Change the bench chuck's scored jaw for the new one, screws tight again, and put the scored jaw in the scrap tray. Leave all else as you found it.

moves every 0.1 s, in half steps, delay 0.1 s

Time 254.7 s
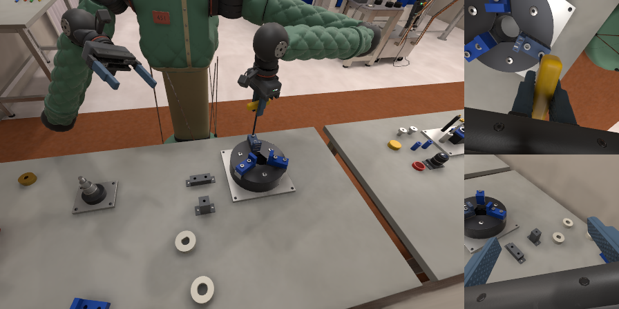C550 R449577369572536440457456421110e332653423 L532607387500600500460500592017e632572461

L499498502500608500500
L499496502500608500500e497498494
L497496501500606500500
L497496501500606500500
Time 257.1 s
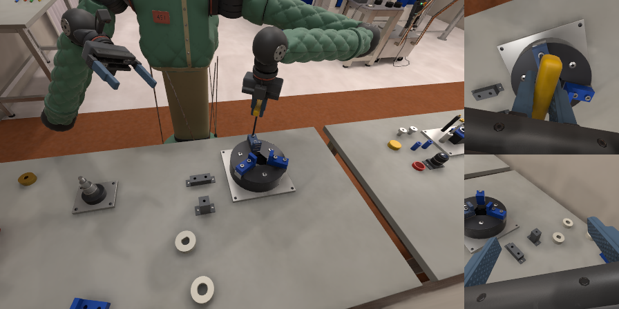C550 R449577369572536440457456421110e332653423 L532610387500600500596500471017e632572462

L499498502500456500500
L499498502500410500500
L498498503500394500500e499504497
L498498503498392499500
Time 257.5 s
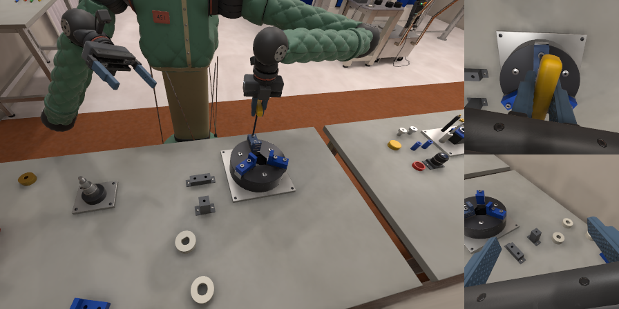C550 R449577369572536440457456421110e332653423 L532610387500600501599500513017e632573462

L498498503500390500500
L496498502500390500500e499502495
L496498502500392500500
L496498502500390500500
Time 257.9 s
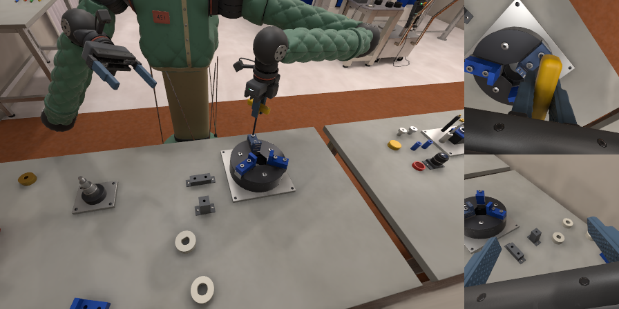C550 R449577369572536440457456421110e332653423 L532610387500600500558500582017e632573462

L496498502500394500500
L496498502500390500500e499500495
L496498502500390500500
L496498502502394501500
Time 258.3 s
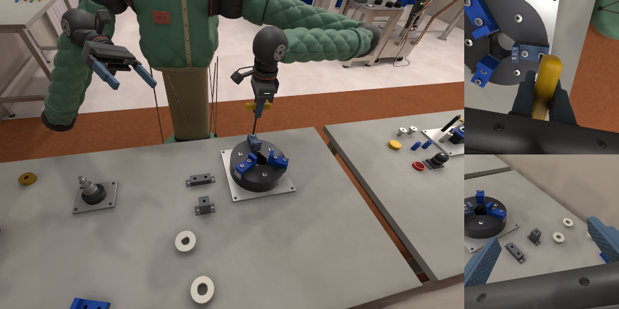C550 R449577369572536440457456421110e332653423 L532610387500600500480500598017e632573462

L496498502502392501500
L496498502500392500500
L496498502500392500500
L497498501502392501500e497502494
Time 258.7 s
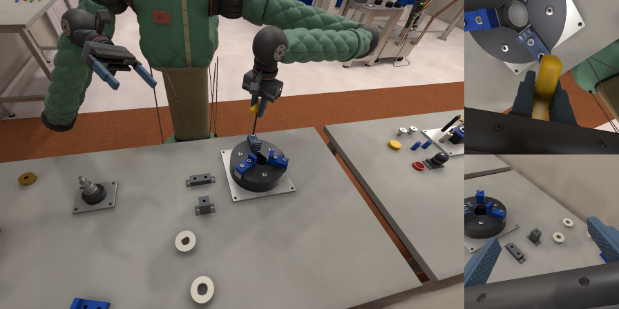C550 R449577369572536440457456421110e332653423 L532610387500600500415500552017e631574462

L496498500502394501500
L496498500500390500500
L496498502500390500500
L497498501499392502500e498502496
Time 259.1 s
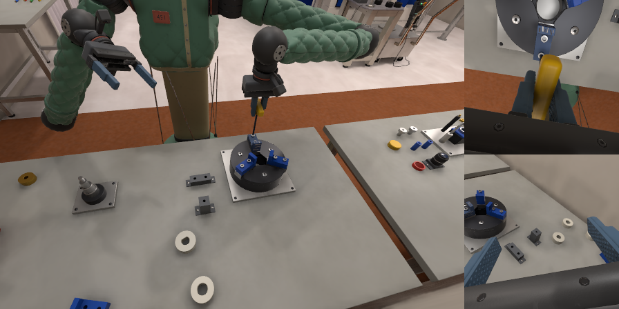C550 R449577369572536440457456421110e332653423 L532610387500600500403500474017e631574461

L497498501499390502500
L497498501500390500500
L497498501500390500500
L497498501499394502500
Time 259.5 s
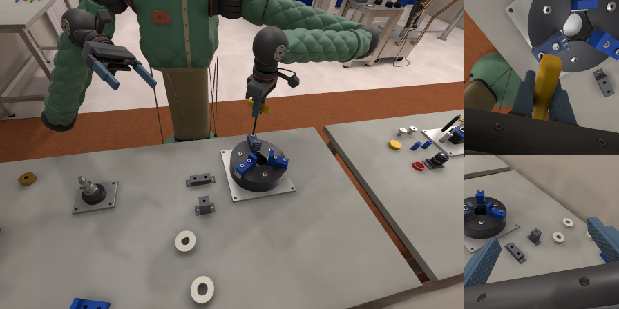C550 R449577369572536440457456421110e332653423 L532609387500600500454501411017e631574461

L499498502497394501500e500500500
L499496502498400499500
L497490501
L497482501500502500500
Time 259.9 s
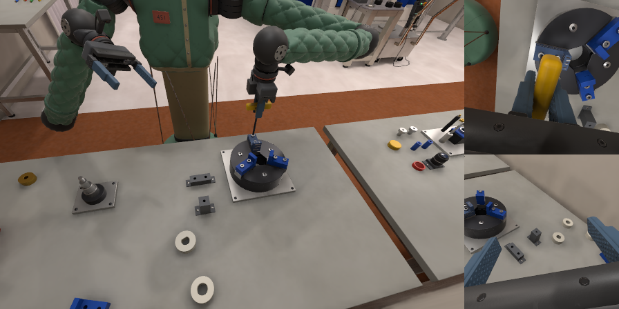C550 R449577369572536440457456421110e332653423 L532609387500600500525500403017e631574462

L497482501499554502500
L496492502497590501500
L496496502498604499500e499502495
L497496501500606500500
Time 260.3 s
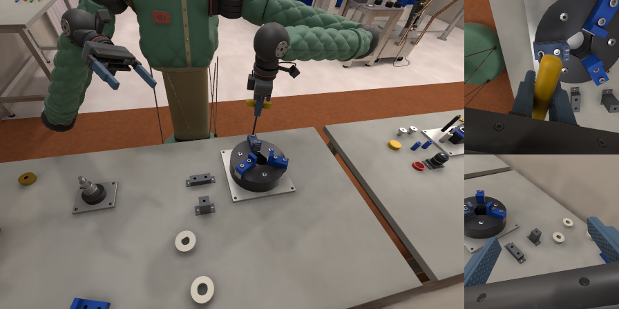C550 R449577369572536440457456421110e332653423 L532608387500600500479500402017e631574462

L497496501500608500500
L496498502500608500500e499502495
L496496502498606499500
L496496502498604499500
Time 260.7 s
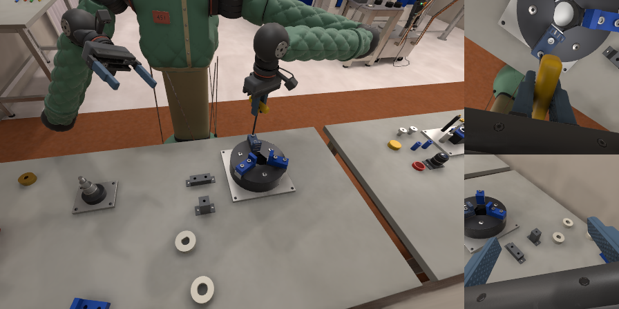C550 R449577369572536440457456421110e332653423 L532607387500600500415500447017e631573461

L497496505500608500500
L498496503500608500500e497496494
L498496503500608500500
L498496503500606500500
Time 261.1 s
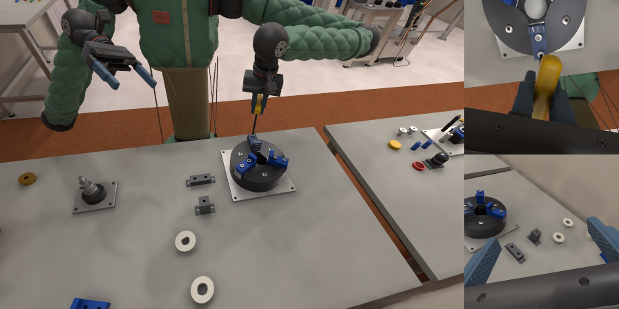C550 R449577369572536440457456421110e332653423 L532607387500600500403500525017e631573461

L498496503500606500500
L499498502500606500500
L499498502500608500500e497498494
L498496503500608500500
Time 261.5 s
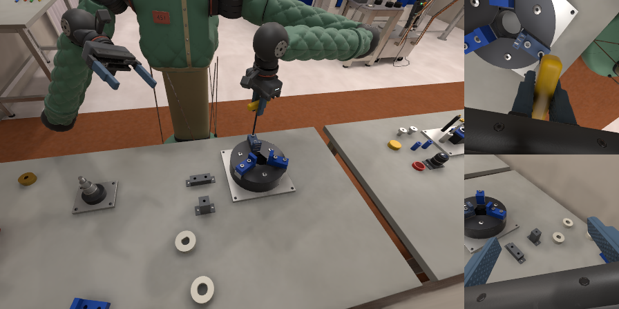C550 R449577369572536440457456421110e332653423 L532607387500600500451500587017e631573461

L498494503499606502500
L499496502499608502500
L499498502500606500500
L499498502500606500500e497502494
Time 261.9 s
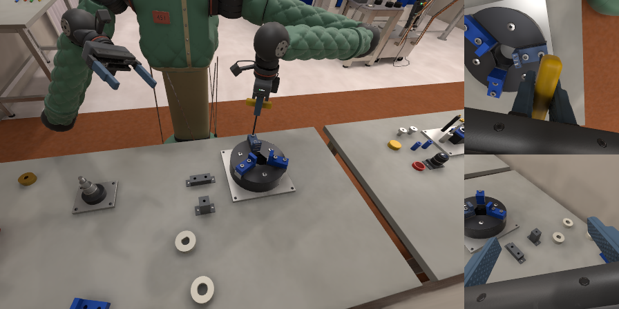C550 R449577369572536440457456421110e332653423 L532607387500600500529500596017e632573462

L497496501500606500500
L497496501498606499500
L499496502498608499500e497500494
L499496502500608500500
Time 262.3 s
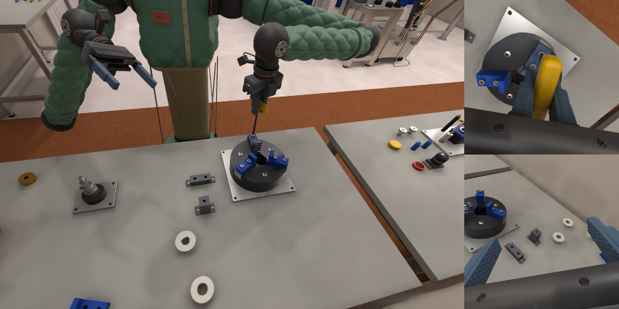C550 R449577369572536440457456421110e332653423 L532607387500600500589500546017e631573462

L497496501500604500500
L497496501500598500500
L499500502500564500500
L499506502
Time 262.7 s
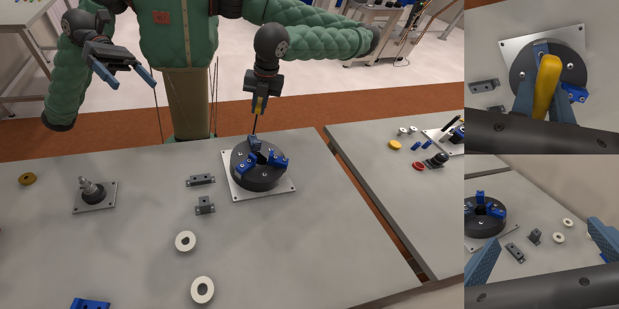C550 R449577369572536440457456421110e332653423 L532607387500600500597500474017e631573462

L497508501
L497506501498500499500
hold
hold
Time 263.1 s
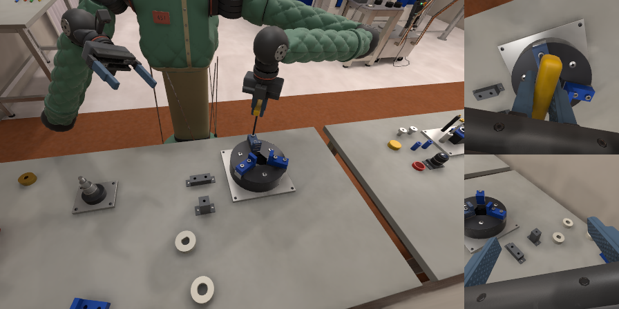C550 R449577369572536440457456421110e332653423 L532609387500600500595500470017e631574462

L499498502
hold
L497498501498492499500e499496495
L496498502501454498500
L496498502500414500500
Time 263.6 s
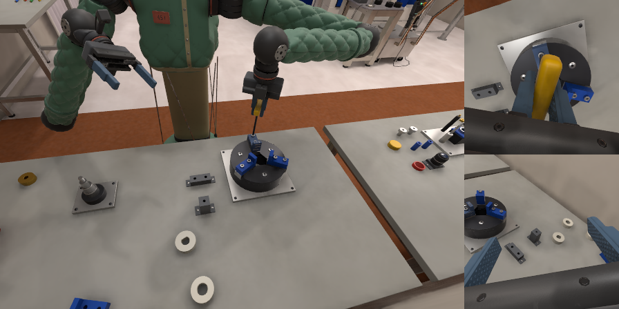C550 R449577369572536440457456421110e332653423 L532609387500600500597500477017e632573462

L498498503498398499500
L498498503500392500500
L498498503500390500500e495500493
L496498502500392500500
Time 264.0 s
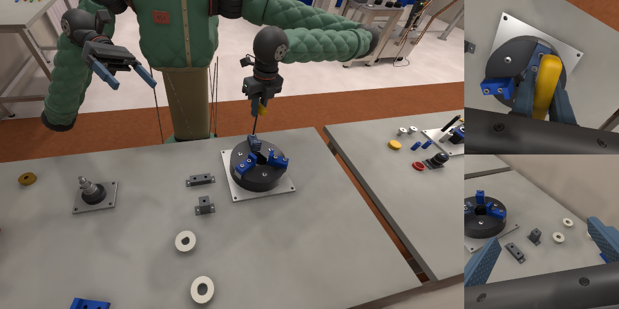C550 R449577369572536440457456421110e332653423 L532609387500600500586500552017e631574462

L496498502500392500500
L496498502500392500500
L496498502500394500500
L496498502500392500500e497502494
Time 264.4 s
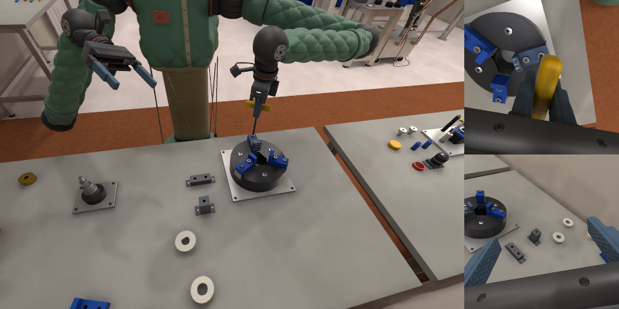C550 R449577369572536440457456421110e332653423 L532609387500600500521500598017e631574462

L496498502500392500500
L496498502500390500500
L496498502500390500500
L495498501500390500500e496502491
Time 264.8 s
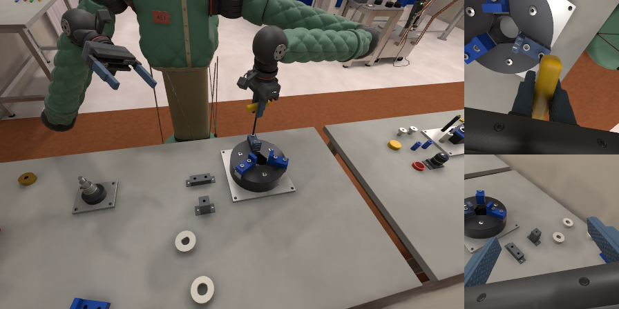C550 R449577369572536440457456421110e332653423 L532609387500600500443500582017e631574462

L495498501500390500500
L497498501502390501500
L497498501501392503500
L496498502499394502500
